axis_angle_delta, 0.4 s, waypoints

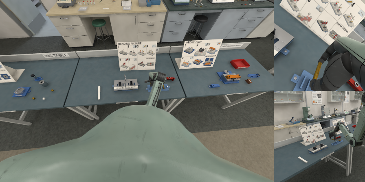R 635 -79 86, 0 0 -100, 98 17 0, 33, tips 19 21 148, 19 90 150, 8 55 76, -14 52 67. Camera 96 7 834, 49 5 -87, 10 -100 0

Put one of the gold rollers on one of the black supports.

position: 0.2 14.1 0.7; rotation: 0.91 0.10 0.40 0.3; gripper: 1.7; thumb: 0.1 1.3 -0.2; index: 0.2 -1.3 -0.2; middle: 0.0 -0.1 0.1; ring: 0.0 0.0 0.0
